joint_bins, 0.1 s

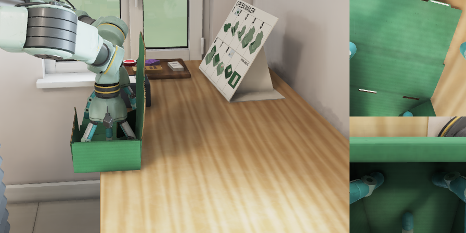R joints 90 17 -114 91 112 -78 -53, 498 -60 798, 0 0 -100, -86 51 0, 74, tips 0 -45 147, 39 23 147, -39 23 147. L joints 71 32 -82 93 -141 108 66, 517 159 811, 0 0 -100, 76 65 0, 142, tips 0 83 147, 71 -41 146, -72 -41 146. Torso joints 337. Base. Camera 495 -1341 1355, 12 93 -34, 99 -13 0

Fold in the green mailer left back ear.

128 128 128 128 128 128 128 135 128 128 128 128 128 128 128 128 128 130 134 127 132 130 127 120 255 128 128 128 128 128 128 128 128 128 128 128 128 128
